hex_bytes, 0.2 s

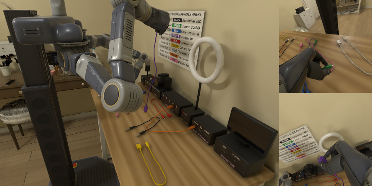R 80 56 766, 5 53 85, 100 0 -6, 5, tips 21 33 124, 16 59 125, 6 45 62, -10 43 55, -22 42 51. L -93 500 1218, -32 94 13, 39 0 92, 0, tips 16 -36 124, 16 -58 125, 6 -45 62, -10 -42 56, -22 -42 51. Base. Camera 567, 0 43 91, 100 0 0

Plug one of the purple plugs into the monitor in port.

70F92A6B47EE7CD80DFFF800800800800800800800800800800800800800800800800800800800800800FFF800800800800800800800800800800800800800800800800800800
